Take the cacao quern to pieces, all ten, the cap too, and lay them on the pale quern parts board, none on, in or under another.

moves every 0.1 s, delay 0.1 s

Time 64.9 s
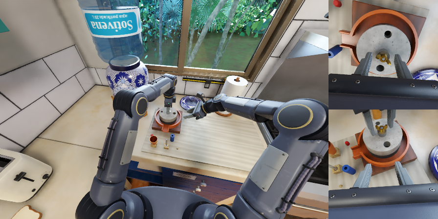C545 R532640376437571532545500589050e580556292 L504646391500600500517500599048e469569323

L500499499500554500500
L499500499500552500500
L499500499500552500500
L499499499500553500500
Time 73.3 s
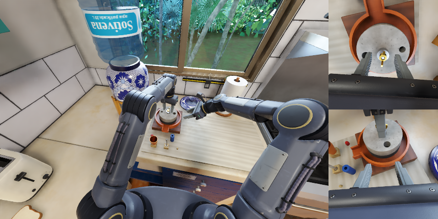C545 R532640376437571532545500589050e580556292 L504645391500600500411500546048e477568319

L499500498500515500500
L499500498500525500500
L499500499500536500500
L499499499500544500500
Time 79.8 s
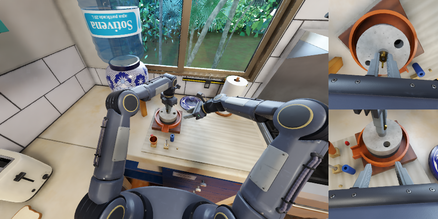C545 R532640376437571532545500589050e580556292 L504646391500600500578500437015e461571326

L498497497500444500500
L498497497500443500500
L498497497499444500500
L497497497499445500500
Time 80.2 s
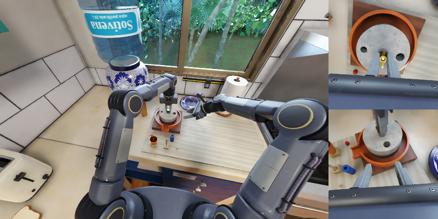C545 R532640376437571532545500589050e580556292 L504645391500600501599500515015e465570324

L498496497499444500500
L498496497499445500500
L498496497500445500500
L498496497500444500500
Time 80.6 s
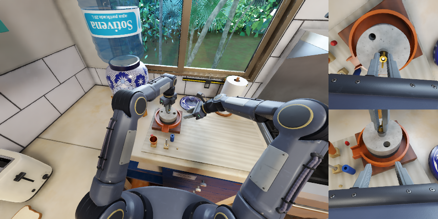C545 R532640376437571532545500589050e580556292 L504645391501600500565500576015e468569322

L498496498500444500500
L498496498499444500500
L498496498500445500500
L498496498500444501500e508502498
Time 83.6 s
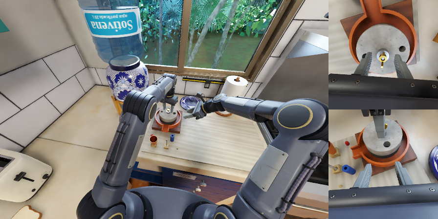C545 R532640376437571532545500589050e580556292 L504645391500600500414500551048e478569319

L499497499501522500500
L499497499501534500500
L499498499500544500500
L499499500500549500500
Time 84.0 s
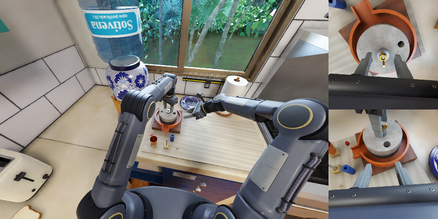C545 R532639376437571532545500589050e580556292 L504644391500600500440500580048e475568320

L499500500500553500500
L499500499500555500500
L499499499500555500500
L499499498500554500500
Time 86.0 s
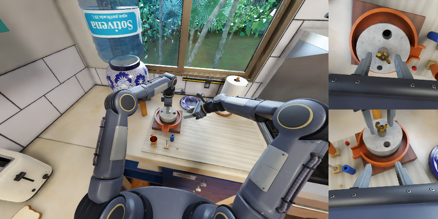C545 R532640376437571532545500589050e580556292 L504645391500600500472500404048e457575329

L500499498500555500500
L500499499500554500500
L500500499500556500500
L499500499500555500500
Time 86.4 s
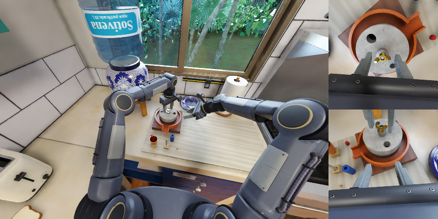C545 R532640376437571532545500589050e580556292 L504645391500600500411500455048e455577331

L499500499500552499500
L500500500500547499500
L499500500500540500500
L499500499500531500500
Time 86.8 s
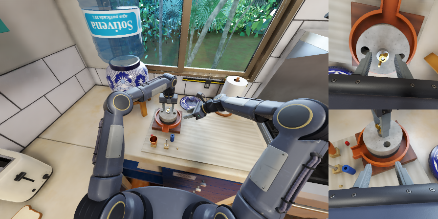C545 R532640376437571532545500589050e580556292 L504645391500600500404500526048e453579332

L500499498500521500500
L500499499501511500500
hold
L499499499500500500500
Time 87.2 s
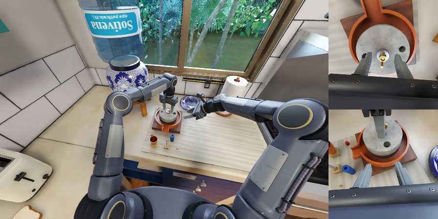C545 R532640376437571532545500589050e580556292 L504645391500600500414500550048e452580332

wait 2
L500499498500500500460
L500499499500500500460
L499499499500500500460
L499500499
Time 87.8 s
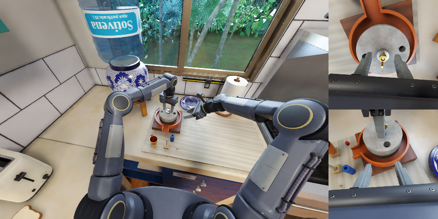C545 R532640376437571532545500589050e580556292 L504645391500600500414500551048e453580332

hold
L500499499500500500466
hold
L499499499
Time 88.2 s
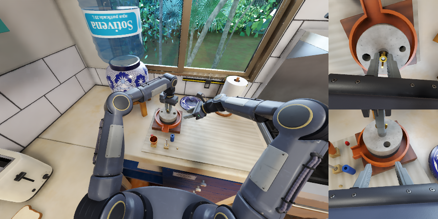C545 R532640376437571532545500589050e580556292 L504645391500600500414500551015e453580332

L499499499501498500500
L498499499501489500500
L498499499500478500500
L498499499500466500500
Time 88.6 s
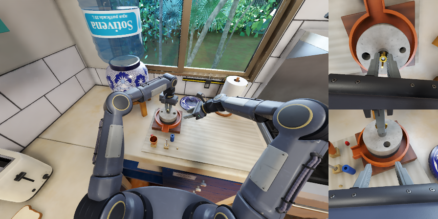C545 R532640376437571532545500589050e580556292 L504645391500600500407500536015e453579332

L498499499500456500500e503500499
L498499499500449500500
L498499499500446500500
L498499499500444500500
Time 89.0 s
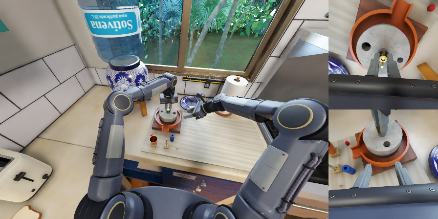C545 R532639376437571532545500589050e580556292 L504645391500600500406500466015e454577331

L497499499500445500500
L497498499500444501500
L497498499500443501500
L497498499500445501500
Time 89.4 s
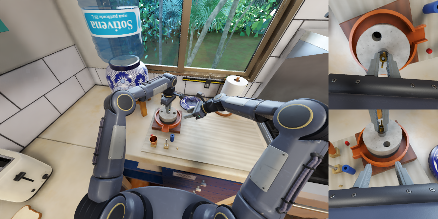C545 R532639376437571532545500589050e580556292 L504645391500600500460500408015e457574329

L497498499500445500500
L497498499500445500500
L497498499500444501500
L498498499499444501500
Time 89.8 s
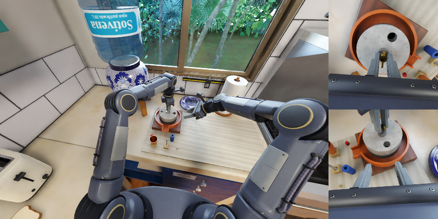C545 R532639376437571532545500589050e580556292 L504645391501600500530500405015e459572327

L498499499500444500500e507499499
L498499499500444500500
L499499498500445500500
L498498498500445501500
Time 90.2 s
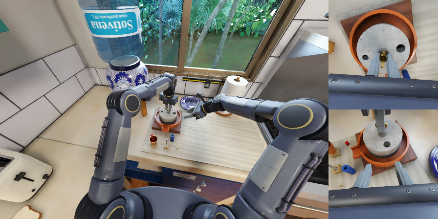C545 R532639376437571532545500589050e580556292 L504645391500600500594500467015e463571325

L498498498500445500500
L498498499500444500500
L499498499500445500500
L499499498500446500500
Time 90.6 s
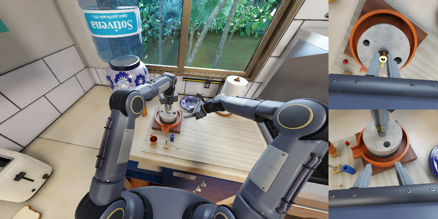C545 R532639376437571532545500589050e580556292 L504644391500600500593500537015e466569324

L499499498500445500500
L499499498500445500500
L499499498500444500500
L499499498500444500500
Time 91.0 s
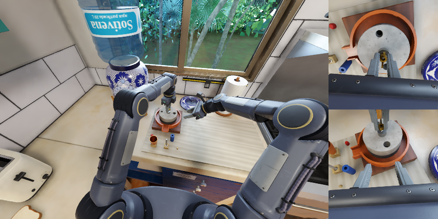C545 R532639376437571532545500589050e580556292 L504644391500600500527500596015e471568321

L498499498500445500500
L499499499500445500500
L499499499500446500500
L499499499500452500500
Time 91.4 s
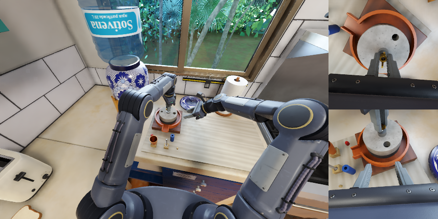C545 R532639376437571532545500589050e580556292 L504644391500600500449500586015e476568319

L499499499500460500500
L499499499500470500500
L499499499500478500500e501502502
L499499499500489500500
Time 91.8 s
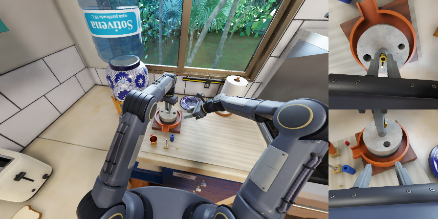C545 R532639376437571532545500589050e580556292 L504644391500600500417500556015e478568318

hold
hold
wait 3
L498497499
L498495499
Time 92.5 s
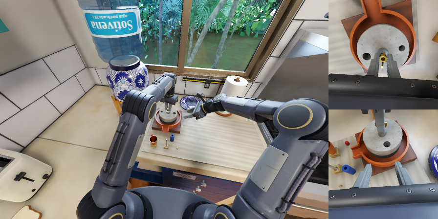C545 R532640376437571532545500589050e580556292 L504644391500600500414501551015e477568319

L498494499
L499494499
L500494499
L500495499
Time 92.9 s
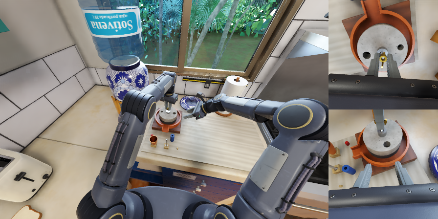C545 R532640376437571532545500589050e580556292 L504642391500600500414500551015e477568318

hold
hold
L499499498
L499497498500503500500
L499493498500507500500
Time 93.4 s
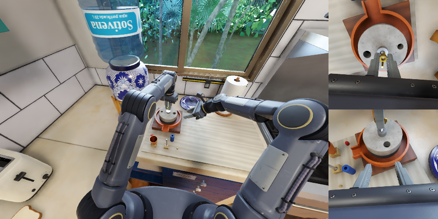C545 R532640376437571532545500589050e580556292 L504641391500600500414500551015e477567318

L499489497501511500500
L499487495501514500500
L499485494500517500500
L499485494500518500500
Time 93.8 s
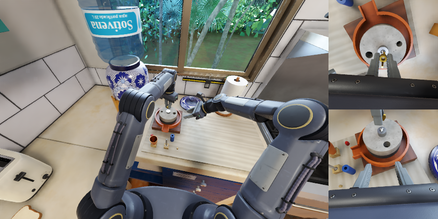C545 R532640376437571532545500589050e580556292 L504636389500600500425500566015e475565317

L498489493500518500500
L497494491500518500500
L496498491500518500500
L496500491500518500500
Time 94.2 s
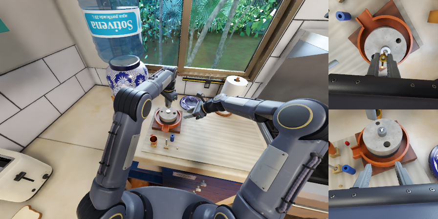C545 R532640376437571532545500589050e580556292 L503633387500600500445500584015e473561314

L496501491500518500500
L497500490500518500500
L496500490500518500500
L496500490500518500500
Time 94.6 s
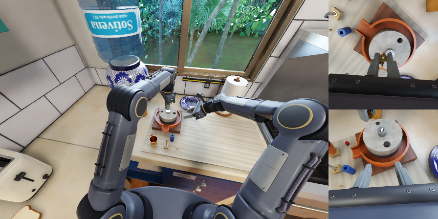C545 R532640376437571532545500589050e580556292 L502633383500600500469500595015e470558312

L497501491499518500500
L497501491499518500500
L497501490500518500500
L496500489500518500500
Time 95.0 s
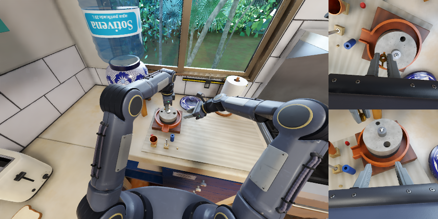C545 R532640376437571532545500589050e580556292 L501634380500600500496500600015e467556311

L497499489500518500500
L496500490500518500500
L496501490500518500500
L497502490500518500500
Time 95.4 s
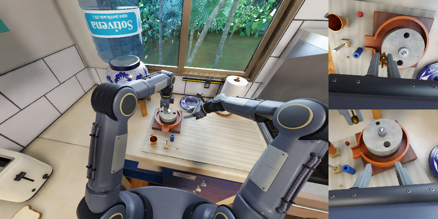C545 R532640376437571532545500589050e580556292 L500634376500600500520500598015e464554309

L497501490500518500500
L497500490500518500500
L497500490500518500500
L497501490500518500500
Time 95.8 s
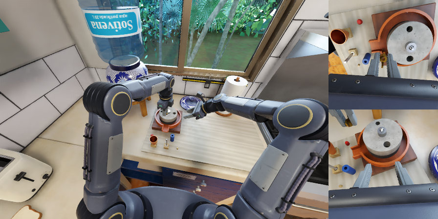C545 R532640376437571532545500589050e580556292 L499635372500600500546500589015e461552307

L496502491500518500500
L496502491500518500500
L497501490500518500500
L497502489500518500500
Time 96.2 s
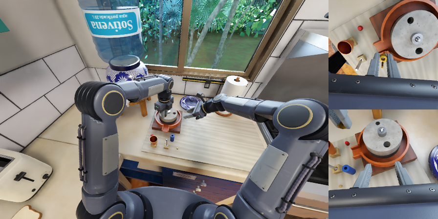C545 R532640377437571532545500589050e580556292 L497636368500600500571500571015e457550306

L497502489500518500500
L496502490500518500500
L496502490500517500500
L496503490500518500500
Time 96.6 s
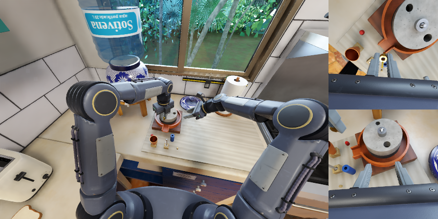C545 R532640377437571532545500589050e580556292 L496637365500600500585500552015e454549304

L497503490500518500500
L498503490500518500500
L497502489500518500500
L496502489500518500500
